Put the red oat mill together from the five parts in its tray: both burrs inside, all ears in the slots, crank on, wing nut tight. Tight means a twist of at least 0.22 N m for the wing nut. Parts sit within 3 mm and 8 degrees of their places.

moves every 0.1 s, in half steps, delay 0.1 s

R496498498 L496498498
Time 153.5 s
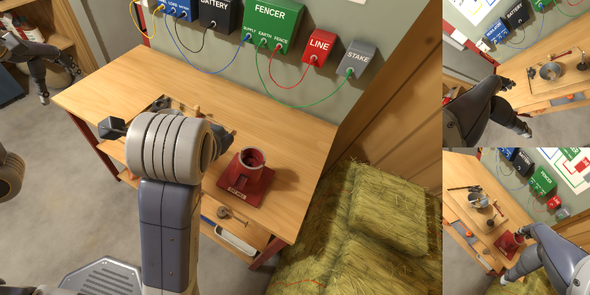C553 R495599310500600500529500596096t515488623i521606624m504606625r487607622l472604602e491610239 L405597364500600500471500404096t515512623i521394624m504394625r487393622l472396602e383613307

R496494498 L496494498
R496480498e500484500 L497482500e500482500
R497464500e500466500 L499466498e500466500
R496452498e501456502 L497452497e500454500
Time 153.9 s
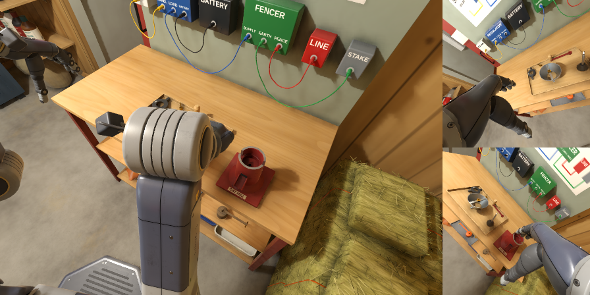C553 R495598310500600500529500596096t515488623i521606624m504606625r487607622l472604602e492608239 L405595364500600500471500404096t515512623i521394624m504394625r487393622l472396602e383611307

R497446497e503450503 L495446497e503448503
R497450497e503456503 L496452498e501454502
R496460498e500464503 L496462498e500462500
R497464500e498464501 L497462500e500464500
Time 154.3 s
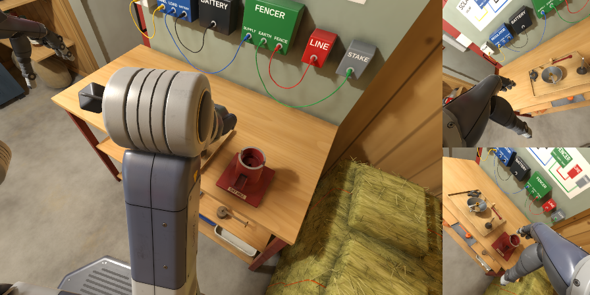C553 R495587310500600500529500596096t515488623i521606624m504606625r487607622l472604602e492598240 L405584364500600500471500404096t515512623i521394624m504394625r487393622l472396602e384601307

R497462500e500462500 L497460500e500462500
R496460498e500462500 L497460497e500462500
R496466498e499468498 L497468497e497470497
Re496482498 L496484498e497484497
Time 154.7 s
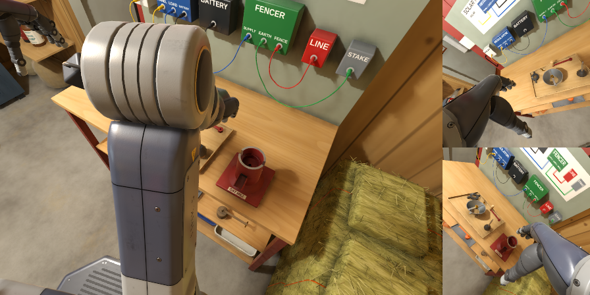C553 R495578310500600500529500596096t515488623i521606624m504606625r487607622l472604602e492589240 L405575364500600500471500404096t515512623i521394624m504394625r487393622l472396602e384592307

R497496497
hold
hold
hold
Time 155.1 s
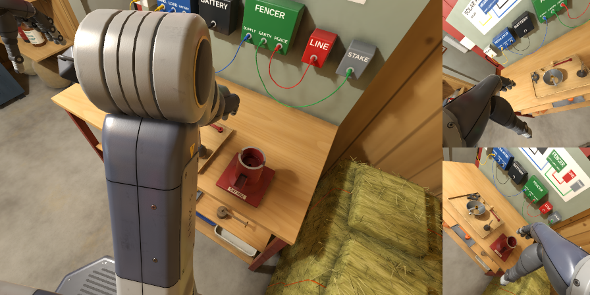C553 R495577310500600500529500596096t515488623i521606624m504606625r487607622l472604602e491587239 L405574364500600500471500404096t515512623i521394624m504394625r487393622l472396602e383590307

hold
B503498496
B510494487
B519488477
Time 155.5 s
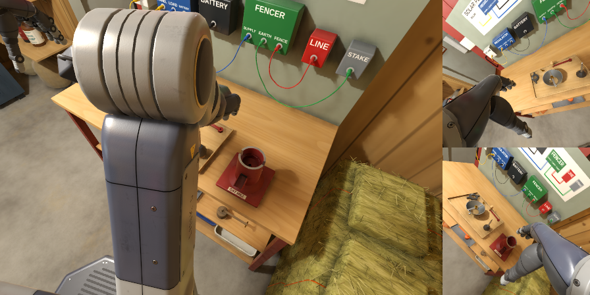C553 R496577309500600500530500595096t515488623i521606624m504606625r487607622l472604602e492587239 L406574364500600500470500405096t515512623i521394624m504394625r487393622l472396602e384590307

B527483467
B534478458
B540473450
B545470444
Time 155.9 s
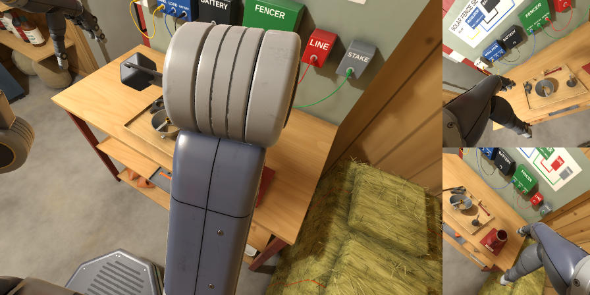C553 R514577304500600500540500592096t515488623i521606624m504606625r487607622l472604602e501587235 L431574368500600500460500408096t515512623i521394624m504394625r487393622l472396602e400590313

B549468439
B551466436
B552464435
B551464435
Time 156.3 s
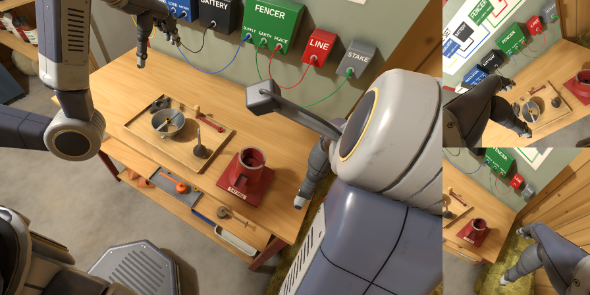C553 R544577291500600500557500582096t515488623i521606624m504606625r487607622l472604602e517587225 L474574369500600500443500418096t515512623i521394624m504394625r487393622l472396602e433590321

B550466436
B547468440
B543471446
B538475453
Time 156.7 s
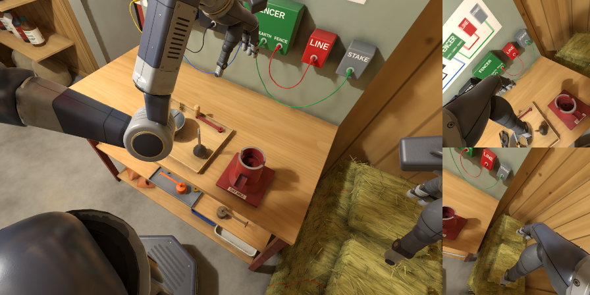C553 R572577271500600500571500570096t515488623i521606624m504606625r487607622l472604602e532587212 L518574361499600500429499430096t515512623i521394624m504394625r487393622l472396602e468590321

B532480460
B524485469
B516490480
B508495491
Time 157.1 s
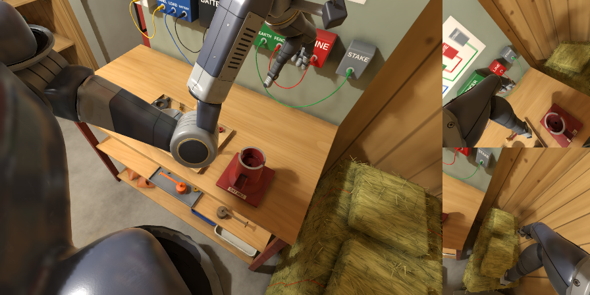C553 R585577257500600500578500562096t515488623i521606624m504606625r487607622l472604602e541587202 L542574353499600500421499438096t515512623i521394624m504394625r487393622l472396602e490590319

hold
hold
hold
hold
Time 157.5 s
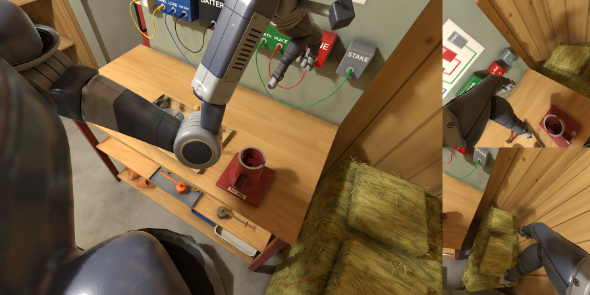C553 R585577256500600500579500561096t515488623i521606624m504606625r487607622l472604602e542587200 L542574352500600500421500439096t515512623i521394624m504394625r487393622l472396602e493590318

hold
hold
hold
hold
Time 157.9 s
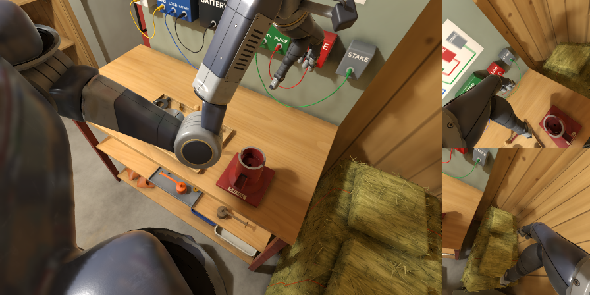C553 R586577256500600500579500561096t515488623i521606624m504606625r487607622l472604602e542587200 L544574352499600500421499439096t515512623i521394624m504394625r487393622l472396602e493590318

hold
hold
Lm500503500
Li498500500m500520498r500513502l500503502
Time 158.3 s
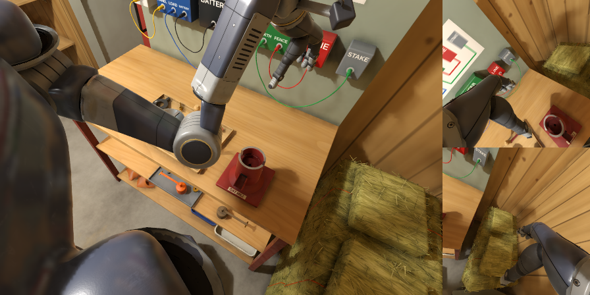C553 R586577256500600500579500561096t515488623i521606624m504606625r487607622l472604602e542587200 L543574352500600500421500439096t515512623i521394624m504394625r487393622l472396602e493590318

Li496500500m500547483r501546492l502524507
Li495500500m502555459r502561468l506556494
Lm502538454r502549450l507560465
R496498501 Li498500500m502515468r502521458l504537454
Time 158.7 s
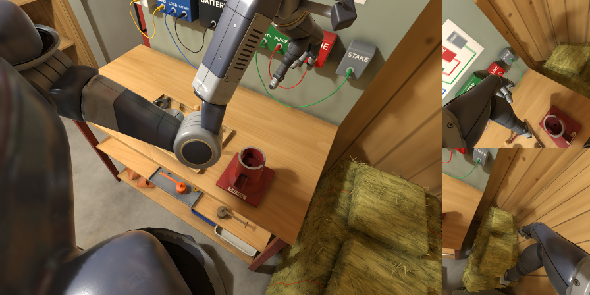C553 R586577256500600500579500561096t515488623i521606624m504606625r487607622l472604602e542587200 L543574352500600500421500439074t515512623i517395624m505450596r488450602l476440605e493590318

Ll501508467
Ll500499486
Lt500499500i500502500m500500499r500499495l501499495
R491512508500494500500e493508495 L484514505500498500500t500490501i500510501e493512488
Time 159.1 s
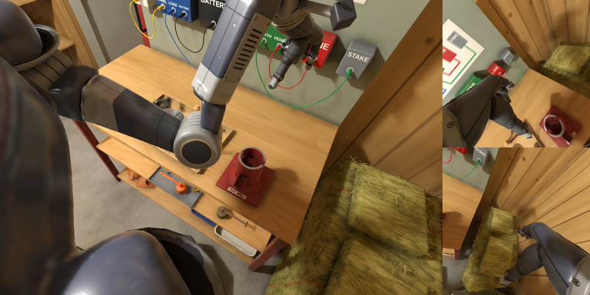C553 R586577256500600500579500561096t515488623i521606624m504606625r487607622l472604602e542587200 L543574352500600500421500439071t515512623i515395624m506457575r490461570l478461562e493590318

R484532515500484500500e482516487 L466536512499494498500t500487501i500513501e483528470
R479550522500476500500e470522478 L453556518499492498500t500486499i500515494e474542454
R474562526500470500500e468530482 L445568521499492498500t500488493i500514487e466544445
R471570528502468499500e471546495 L440576525499490498500t500487486i500513484e460552460
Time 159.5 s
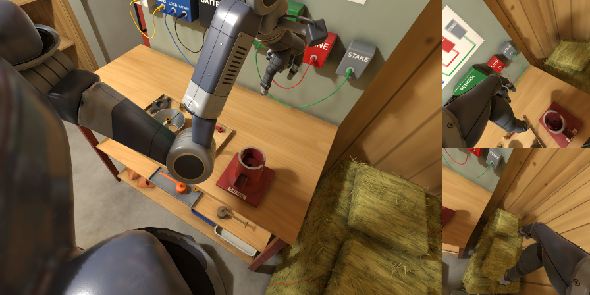C553 R583586260499600500570501572096t515488623i521606624m504606625r487607622l472604602e538590198 L536583355501600499424500435047t515497623i516413622m506457575r490460567l479461560e490596312

R471574531502466499500 L436578526499488498500t501489485i501510489e456566484
R471574534500466500500 L434580527500488500500t501489489i501510495e452572498
R472572533500466500500 L436582529499488498500t501488495i501509499
R473570530500466500500 L436582529499488498500t501493498i501505500
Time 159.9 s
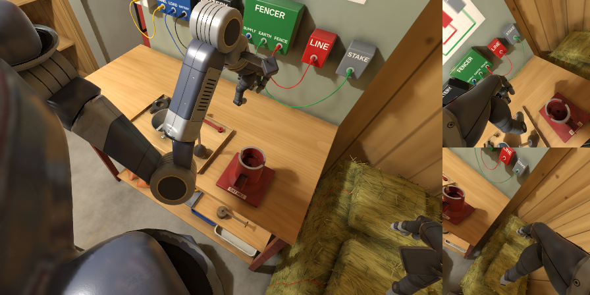C553 R578602266500600500549500587096t515488623i521606624m504606625r487607622l472604602e532601198 L523601361502600498429500429024t516482608i517428608m506457575r490460567l479461560e480609307

R474570529500466500500 L433580528499490498500t501492499i501505500
R476566527500470500500 L432580524499490498500t500501499i501503499m500500499r500500499l500500499
R476558524502474499500 L434580523499488498500t499505500i500501500m500500499
R483538517502482499500e485518507 L435580524497488500500t500499500i500501500m500499500
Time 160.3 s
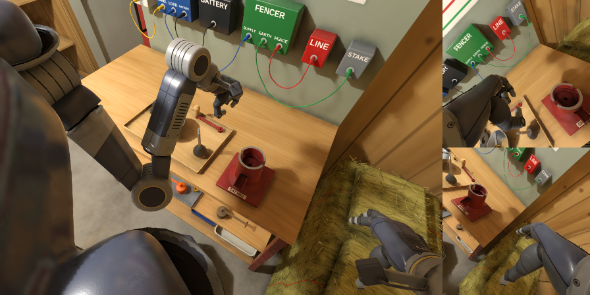C553 R573617273500600500527500596096t515488623i521606624m504606625r487607622l472604602e527612203 L509619366504600497436501423015t517475606i518433607m506457574r490460566l479461560e464625309

R491514508 L435582524497490500500t500497500m500500501e390554522
L438574522499490498500e380548533
R497498500500500500500 L442564521499490498500i500502499
L448558519499492498500t501493498i501509497m500500497r500500498l500500499
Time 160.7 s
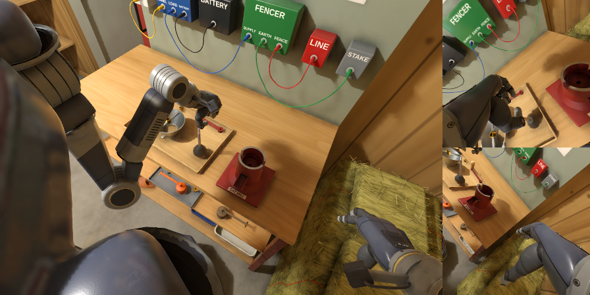C553 R571621274500600500521500598096t515488623i521606624m504606625r487607622l472604602e525614204 L496636371505600496442500419013t517474606i518434608m506456575r490460566l479461559e440638314

L455552518499492498500t501500500i500501500m500500499r500500501l500500501
L466542515t500499501r500500501l500500501e386494592
L481524508m500500502
L491506502500498500500i500498501m500500501
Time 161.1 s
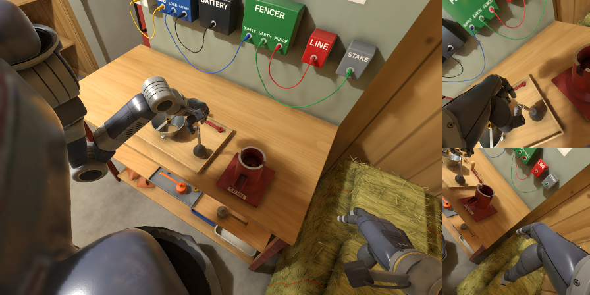C553 R571621274500600500521500598096t515488623i521606624m504606625r487607622l472604602e525614204 L488646375506600496446500416010t517472606i518436607m506457573r490460566l479461560e411641334

hold
hold
L497500500
hold
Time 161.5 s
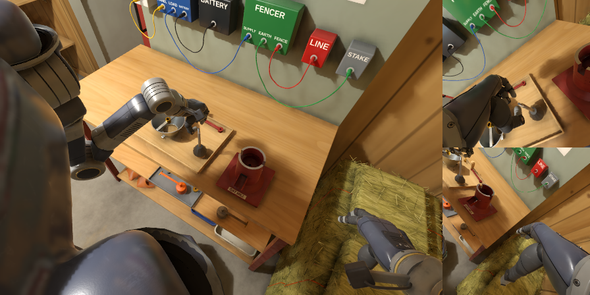C553 R572621274500600500521500598096t515488623i521606624m504606625r487607622l472604602e525614204 L488646375506600496446500416010t517471607i518435608m506457574r490460566l478461560e409640335

R493496501
R493496501 L497500500
hold
hold
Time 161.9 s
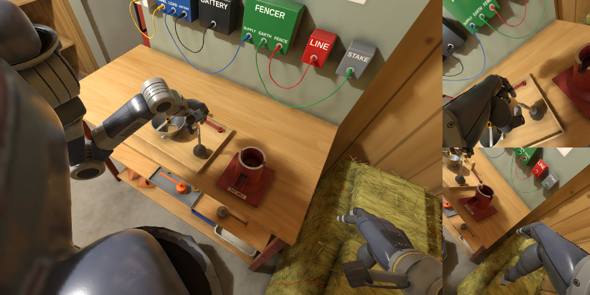C553 R571620274500600500521500598096t515488623i521606624m504606625r487607622l472604602e525614203 L488646375506600496446500416010t517471607i518435608m506457574r490460566l478461560e409640335

L499516498
L497534497
L496542498499498498500
L496542498
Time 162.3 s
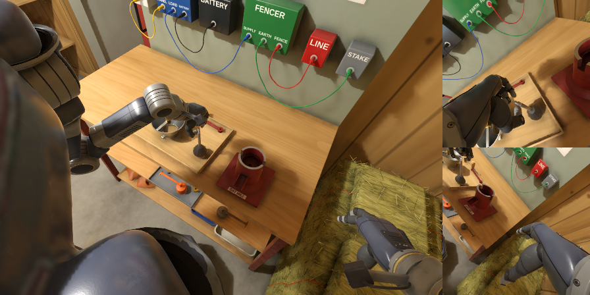C553 R571621274500600500521500598096t515488623i521606624m504606625r487607622l472604602e525614204 L488650374506600496446500416010t517471607i518435608m506457574r490460566l478461560e405639339

L497536500
L497526500
L497512500
L497502500500500500500
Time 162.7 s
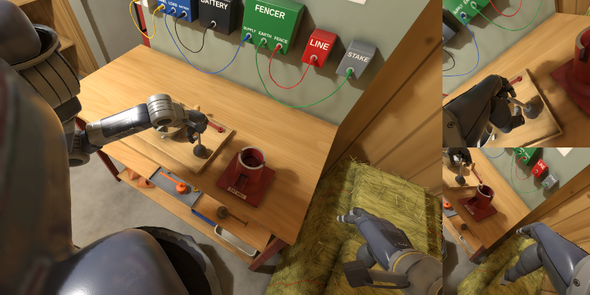C553 R571621274500600500521500598096t515488623i521606624m504606625r487607622l472604602e525614204 L488658374506600496447500415010t517471607i518435608m506457574r490460566l478461560e398636343

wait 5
L496498498
hold
hold
hold
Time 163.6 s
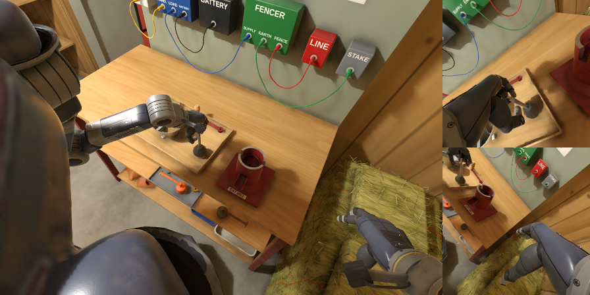C553 R571621274500600500521500598096t515488623i521606624m504606625r487607622l472604602e525614204 L488658374506600496447500415010t517471607i518435608m506457574r490460566l478461560e398636343

Lt500495500i500505500
hold
Li500505500
Li500505500
Li501505500
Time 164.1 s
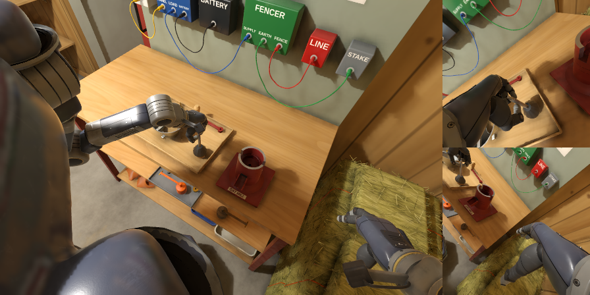C553 R571621274500600500521500598096t515488623i521606624m504606625r487607622l472604602e525614204 L488658374506600496447500415003t517467607i518440608m506457574r490460566l478461560e398636343

Lt501498500i501506500
L497500500t500497499i500500499
Lt500498499
Lt500495496i501508495m500500499r500500498l500500499
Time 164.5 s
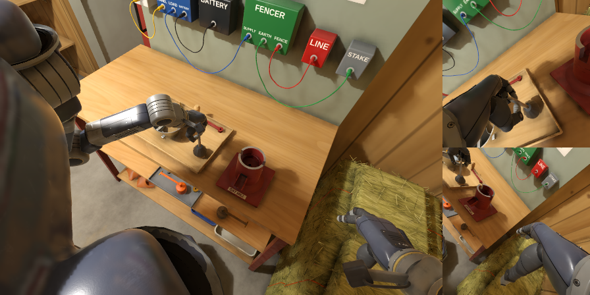C553 R571621274500600500521500598096t515488623i521606624m504606625r487607622l472604602e525614204 L488658374506600496447500415000t517465607i518442609m506457574r490460566l478461560e398636343

Lt501489493i503516491m500500497r500500497l501500497
Lt502484490i504520488
Li504518489m500500497r500500497l501499497
Lt503483490i504518488m500500497r500500497
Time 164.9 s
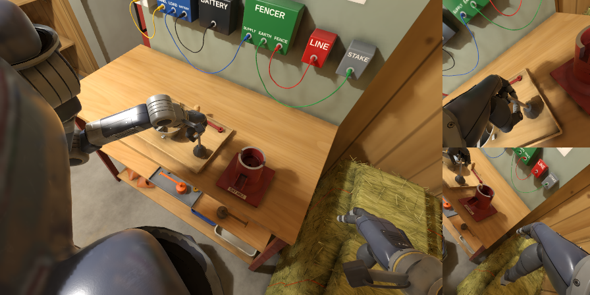C553 R571621274500600500521500598096t515488623i521606624m504606625r487607622l472604602e525614204 L488658374506600496447500415000t517464606i519444608m506457571r490460564l479461557e397636343

Lm500500497r500500497l500500498
Lt503482489m500500497r500500497l500500498
Lm500500497l500500498
Lm500500497r500499497l500499498
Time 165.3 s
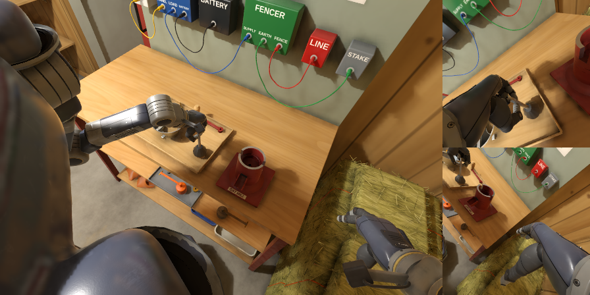C553 R571621274500600500521500598096t515488623i521606624m504606625r487607622l472604602e525614204 L488658374506600496447500415000t517464606i519445608m506457568r490460560l479460554e397636343

L497498500
L497496500m500500497r500499498l500499498
L497494500
L496492498
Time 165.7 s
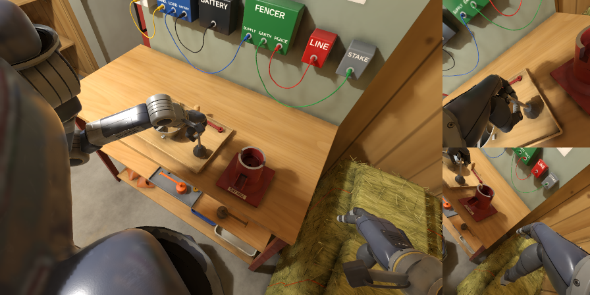C553 R571621274500600500521500598096t515488623i521606624m504606625r487607622l472604602e525614204 L488658374506600496447500415000t517464606i519445608m506456564r490459557l478459552e398636343

L496490498m500498499r500499499
L497490500
L497490500
L499488498r499499499
